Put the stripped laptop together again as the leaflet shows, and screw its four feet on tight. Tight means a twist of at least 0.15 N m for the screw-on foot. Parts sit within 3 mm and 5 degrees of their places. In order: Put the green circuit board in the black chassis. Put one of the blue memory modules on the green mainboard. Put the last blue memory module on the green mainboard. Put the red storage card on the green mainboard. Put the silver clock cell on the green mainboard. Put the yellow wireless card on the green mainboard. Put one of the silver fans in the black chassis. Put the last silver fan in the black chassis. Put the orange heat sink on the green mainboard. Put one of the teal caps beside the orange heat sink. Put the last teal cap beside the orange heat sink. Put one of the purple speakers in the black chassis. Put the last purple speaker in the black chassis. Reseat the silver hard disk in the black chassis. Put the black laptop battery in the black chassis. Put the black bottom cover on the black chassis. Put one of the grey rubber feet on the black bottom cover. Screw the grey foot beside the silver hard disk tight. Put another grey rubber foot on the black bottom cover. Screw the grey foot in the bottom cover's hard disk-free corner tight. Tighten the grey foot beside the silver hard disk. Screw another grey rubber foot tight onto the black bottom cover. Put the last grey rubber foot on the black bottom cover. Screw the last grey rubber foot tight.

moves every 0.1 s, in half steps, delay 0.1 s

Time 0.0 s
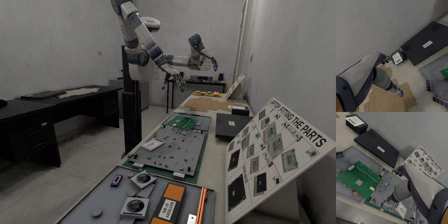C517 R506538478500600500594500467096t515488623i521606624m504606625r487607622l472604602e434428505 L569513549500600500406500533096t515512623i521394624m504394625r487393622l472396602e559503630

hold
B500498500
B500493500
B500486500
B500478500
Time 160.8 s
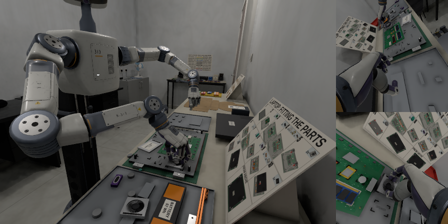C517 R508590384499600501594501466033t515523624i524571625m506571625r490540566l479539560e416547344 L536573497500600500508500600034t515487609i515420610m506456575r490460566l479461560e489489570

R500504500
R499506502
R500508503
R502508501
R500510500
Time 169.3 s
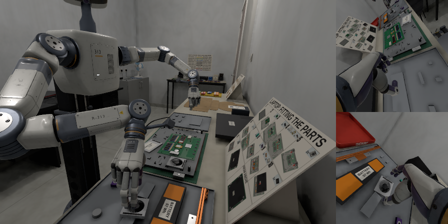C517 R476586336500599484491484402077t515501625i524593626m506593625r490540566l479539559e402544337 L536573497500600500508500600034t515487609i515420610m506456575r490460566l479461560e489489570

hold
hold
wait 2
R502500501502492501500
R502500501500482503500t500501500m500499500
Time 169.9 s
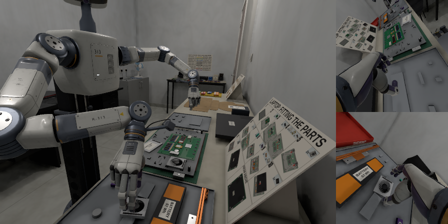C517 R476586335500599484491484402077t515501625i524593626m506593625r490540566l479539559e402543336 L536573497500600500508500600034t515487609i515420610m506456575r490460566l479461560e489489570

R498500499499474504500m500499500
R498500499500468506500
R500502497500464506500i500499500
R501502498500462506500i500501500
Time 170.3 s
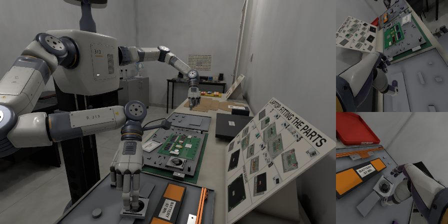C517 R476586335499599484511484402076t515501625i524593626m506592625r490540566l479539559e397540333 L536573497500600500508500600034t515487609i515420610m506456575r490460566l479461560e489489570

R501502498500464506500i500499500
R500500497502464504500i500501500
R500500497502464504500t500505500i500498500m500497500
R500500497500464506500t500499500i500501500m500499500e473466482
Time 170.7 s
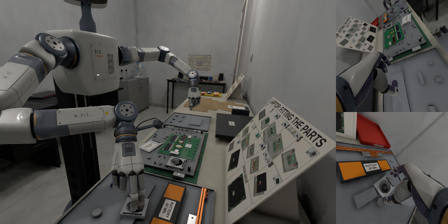C517 R476586335500599484538486409076t515501625i524593626m506592625r490540566l479539559e391534330 L536573497500600500508500600034t515487609i515420610m506456575r490460566l479461560e489489570

R501500498500464506500t500504500i500498500m500498500
R501500498502464504500t500499500m500501500
R500502500502464504500
R500502497500464506500t500499500m500501500
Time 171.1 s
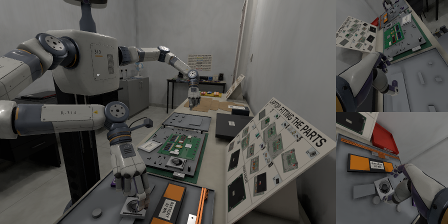C517 R477586334500599485561488422072t515504625i524591626m506591625r490540566l479539559e385528327 L536573497500600500508500600034t515487609i515420610m506456575r490460566l479461560e489489570

R498500496500464506500
R498500496500464506500m500499500
R500500497500464506500t500505500i500498500m500497500
R500502497502464504500t500499500i500501500m500499500
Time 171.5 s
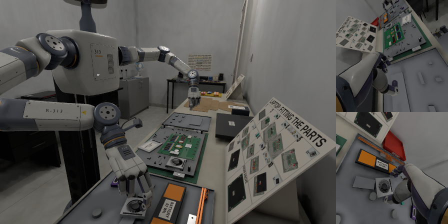C517 R477587334499599484580491441072t515503625i524591626m506591625r490540566l479539559e380522325 L536573497500600500508500600034t515487609i515420610m506456575r490460566l479461560e489489570

R500500497502464504500t500504500i500498500m500498500
R500500497500464506500t500499500i500499500m500501500
R501500498500464506500
R501502498500466506500m500501500
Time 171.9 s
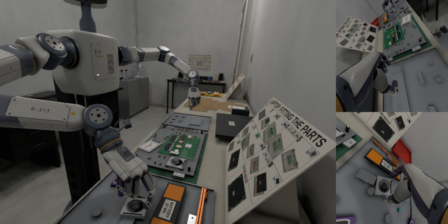C517 R477587334499599485593495464069t515505625i524589626m506589625r490540566l479539559e377517324 L536573497500600500508500600034t515487609i515420610m506456575r490460566l479461560e489489570

R501502498502468504500m500499500
R500500497502472504500m500499500
R500500497500480503500
R500500500502486501500
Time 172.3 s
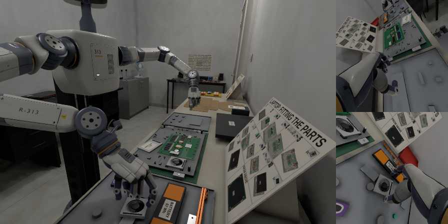C517 R477587333499599485599499486070t515505625i524589626m506589625r490540566l479539559e376515324 L536573497500600500508500600034t515487609i515420610m506456575r490460566l479461560e489489570

hold
R500500500500498500500
hold
hold
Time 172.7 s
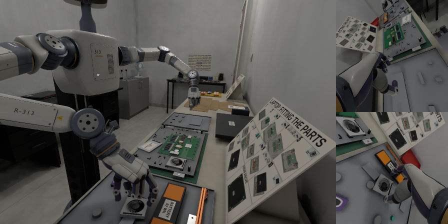C517 R477587333500599485600499491070t515505625i524589626m506589625r490540566l479539559e376514323 L536573497500600500508500600034t515487609i515420610m506456575r490460566l479461560e489489570

hold
R501508498500500503500t500502500m500499500
R501518498502500504500t500506500i500497500m500496500r500500499l500500499
R500520497t500501500i500499500m500499500r500500501l500500501
R498518496t500506500i500496500m500496500r500500499l500500499
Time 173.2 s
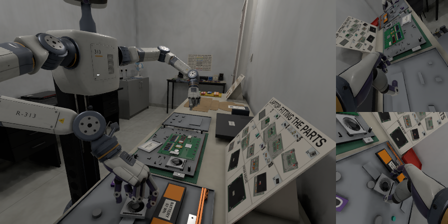C517 R477590333498599486600501491064t515508625i524588626m506587625r490540565l479539559e377516324 L536573497500600500508500600034t515487609i515420610m506456575r490460566l479461560e489489570

R498510496t500498500i500500499m500501500r500500501l500500501
Ri500501500
Ri500502500
hold
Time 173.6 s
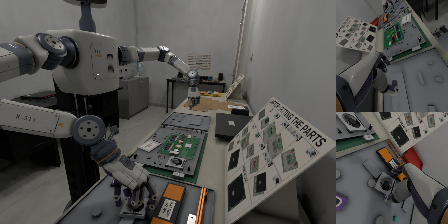C517 R477591332498599486600501491066t515506625i524588625m506588625r490540566l479539560e377516324 L536573497500600500508500600034t515487609i515420610m506456575r490460566l479461560e489489570

R500500500
R500502500
R500506500
R501508498
R501508498
R501506498
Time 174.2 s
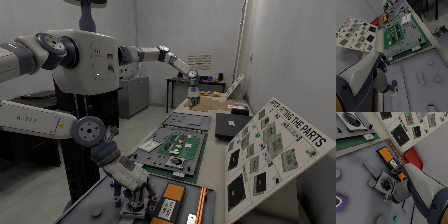C517 R477592332498599486600501491066t515506625i524588625m506588625r490540566l479539560e377517324 L536573497500600500508500600034t515487609i515420610m506456575r490460566l479461560e489489570

R500506500
R500504500
hold
R501500498
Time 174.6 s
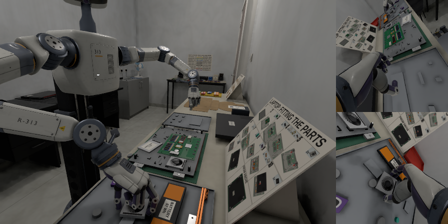C517 R477593332498599486600501491066t515506625i524588625m506588625r490540566l479539560e377517324 L536573497500600500508500600034t515487609i515420610m506456575r490460566l479461560e489489570

hold
R500500500
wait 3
Rt500504500i500495500m500495500
hold
Rt500504500i500495500m500495500
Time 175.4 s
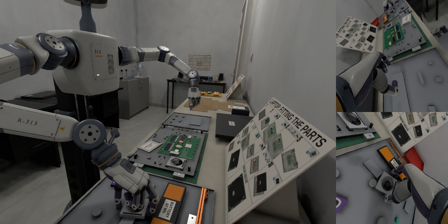C517 R477593332498599486600501491062t515508625i524585625m506585625r490540566l479539560e377517324 L536573497500600500508500600034t515487609i515420610m506456575r490460566l479461560e489489570

Rt500502500i500499500m500499500
Rt500507500i500497500m500498500r500500498l500500498
Rt500512499i499495500m500495499r500500497l501500497
Rt501514499i499494500m500494499
Ri499493500m500493499r500500497l501501497
Rt501513499i500492500m500492499r500500497
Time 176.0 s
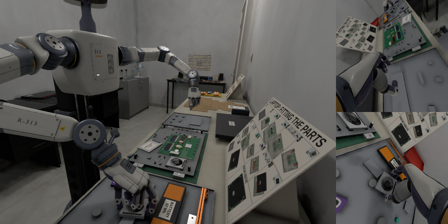C517 R477593332498599486600501491059t515510624i524584625m506584625r490540563l479539557e377517324 L536573497500600500508500600034t515487609i515420610m506456575r490460566l479461560e489489570

Rl500500498
Rr500500497l500500498
hold
Rm500493499r500500497l500501498
hold
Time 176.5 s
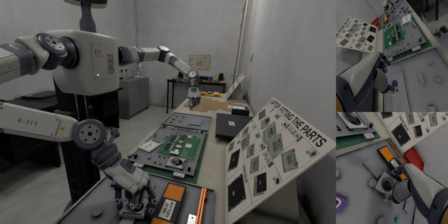C517 R477593332498599486600501491059t515509624i524583626m507583625r491540558l479541553e377517324 L536573497500600500508500600034t515487609i515420610m506456575r490460566l479461560e489489570

hold
R500498500r499501499l500501498
R499496502
R500490500
R502482501t501514499r500501499
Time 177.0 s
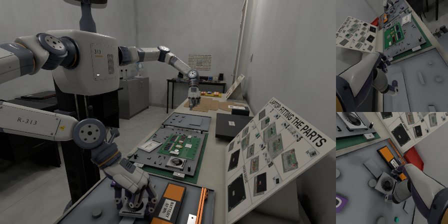C517 R477592332498599486600501491059t515509624i524583626m507583625r490541557l478542551e377517324 L536573497500600500508500600034t515487609i515420610m506456575r490460566l479461560e489489570

R503470505500498500500
R505458512500496500500
R515454529502490501500r500502499
R525456548500484503500
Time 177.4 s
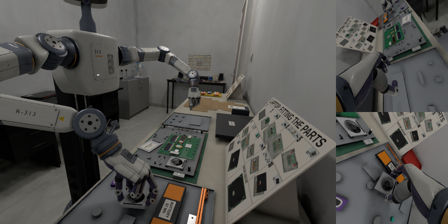C517 R478585335498599486600501494059t515509624i524583626m507583625r490542556l478542551e377515323 L536573497500600500508500600034t515487609i515420610m506456575r490460566l479461560e489489570

R537474565500478503500e538514498
R542490577503474503500
R544500582503472503500
R542502583503472503500
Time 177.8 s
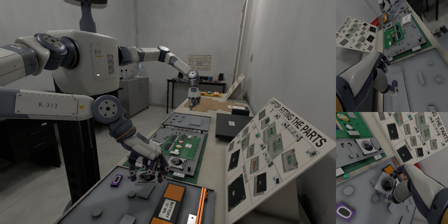C517 R487581351499599487599503512059t515509624i524583626m507583625r490543556l478542551e387520324 L536573497500600500508500600034t515487609i515420610m506456575r490460566l479461560e489489570

R542502580503472503500
R544502582503472503500
R544500584503472503500
R543498586502472501500
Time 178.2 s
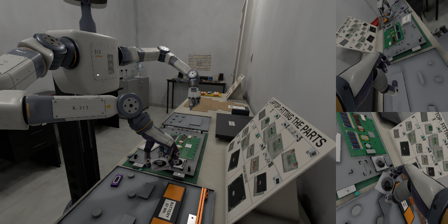C517 R496581368499599488594505532059t515509624i524583626m507583625r490543556l478542551e400527327 L536573497500600500508500600034t515487609i515420610m506456575r490460566l479461560e489489570

R540498586502472501500
R541498585502472501500e573516525
R541498585503474503500
R540498586503474503500
